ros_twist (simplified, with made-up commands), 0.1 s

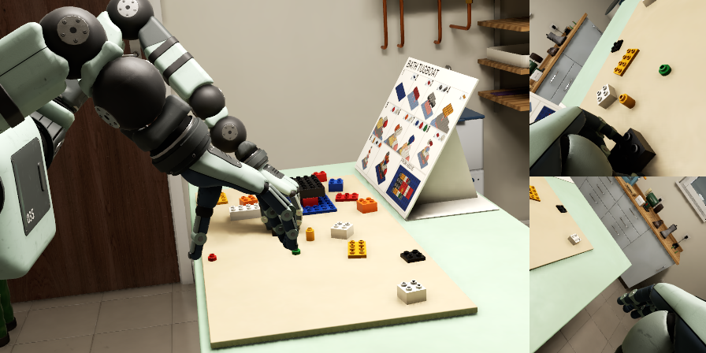R 463 -372 213, 0 0 -100, 98 21 0, 81, tips 13 -10 103, 18 89 104, 3 89 105, -11 90 102. L 521 207 27, 0 0 -100, -96 27 0, 25, tips 13 -13 104, 13 -66 106, 5 -37 62, -8 -34 55. Base. Camera 496 -1109 490, 0 96 -27, 100 -2 -8

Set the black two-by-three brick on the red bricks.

right_twist: {linear: {x: 0.000, y: 0.000, z: 0.000}, angular: {x: 0.00, y: 0.00, z: 0.00}}
right_gripper: {position: 0.081}
right_thumb: {thumb_x: 0.000, thumb_y: 0.000, thumb_z: 0.000}
right_index: {index_x: 0.000, index_y: 0.000, index_z: 0.000}
right_middle: {middle_x: 0.000, middle_y: 0.000, middle_z: 0.000}
right_ring: {ring_x: 0.000, ring_y: 0.000, ring_z: 0.000}
left_twist: {linear: {x: 0.000, y: 0.000, z: 0.000}, angular: {x: 0.00, y: 0.00, z: 0.00}}
left_gripper: {position: 0.028}
left_thumb: {thumb_x: 0.001, thumb_y: 0.028, thumb_z: 0.000}
left_index: {index_x: 0.000, index_y: -0.032, index_z: 0.000}
left_middle: {middle_x: 0.000, middle_y: 0.000, middle_z: 0.000}
left_ring: {ring_x: 0.000, ring_y: 0.000, ring_z: 0.000}
cmd_vel: {linear: {x: 0.000, y: 0.000}, angular: {z: 0.00}}
